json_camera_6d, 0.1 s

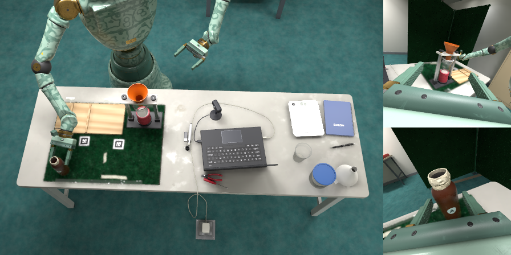R -657 166 1800, -21 97 -8, -97 -20 12, 71. L -35 -342 1865, -67 66 -33, -74 -61 28, 110. Base. Camera 1801, 0 -42 -91
{"right": {"position": [-0.657, 0.166, 1.800], "rotation": [-0.102, -0.099, -0.990, -0.972, -0.201, 0.121], "gripper": 0.071}, "left": {"position": [-0.035, -0.342, 1.865], "rotation": [0.017, -0.434, -0.901, -0.740, -0.611, 0.280], "gripper": 0.110}, "base": [0.000, 0.000, 0.000]}

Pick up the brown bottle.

{"right": {"position": [-0.662, 0.191, 1.798], "rotation": [-0.102, -0.097, -0.990, -0.972, -0.200, 0.120], "gripper": 0.071}, "left": {"position": [-0.035, -0.342, 1.865], "rotation": [0.017, -0.434, -0.901, -0.740, -0.611, 0.280], "gripper": 0.110}, "base": [0.000, 0.000, 0.000]}
